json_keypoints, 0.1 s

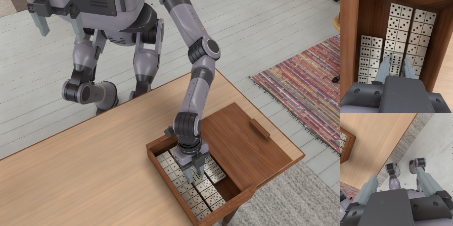R 399 62 934, 0 0 -100, 0 -100 0, 94. L 567 475 594, 20 20 -96, 71 -70 0, 32. Camera 948 487 1407, -59 -14 -80, -22 97 0
{"right": {"points": [398.7, 62.2, 1053.8, 398.7, 119.2, 933.8, 398.7, 5.2, 933.8]}, "left": {"points": [543.5, 451.9, 709.6, 585.4, 457.2, 594.3, 548.6, 493.6, 594.2]}}

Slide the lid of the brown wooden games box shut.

{"right": {"points": [398.5, 62.1, 1054.0, 398.5, 119.1, 933.9, 398.5, 5.1, 934.0]}, "left": {"points": [540.4, 455.4, 743.5, 582.5, 460.8, 628.4, 545.7, 497.1, 628.2]}}
